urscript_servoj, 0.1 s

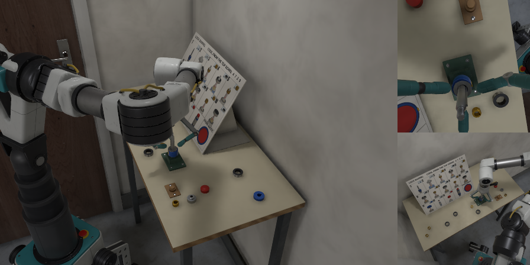R joints 55 113 -60 132 -84 76 103, 265 -412 54, 0 0 -100, -15 99 0, 42, tips 0 -27 167, 23 14 168, -24 13 168. Torso joints 306. Base. Camera -523 -985 875, 68 40 -61, 51 -86 0
servoj([0.9615, 1.9649, -1.0492, 2.2995, -1.4718, 1.3202, 1.8064])
rq_move(194)
set_thumb([0.000, -0.027, 0.167])
set_index([0.023, 0.014, 0.168])
set_middle([-0.024, 0.013, 0.168])
set_torso([0.306])
set_base([0.000, 0.000, 0.0000])

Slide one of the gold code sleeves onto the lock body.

servoj([1.0091, 1.9855, -0.9599, 2.2894, -1.3816, 1.4281, 1.7835])
set_index([0.023, 0.013, 0.168])
set_middle([-0.024, 0.013, 0.167])
set_base([0.000, 0.000, -0.0001])
